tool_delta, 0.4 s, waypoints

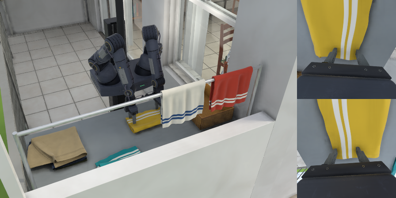R -112 1316 1518, 3 100 -8, 43 -8 -90, 60. L 68 1314 1610, 4 100 -8, -44 9 90, 60. Base. Camera 2143, 0 60 80, 100 0 0

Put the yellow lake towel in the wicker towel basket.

R500500503 L500500502 B500500500
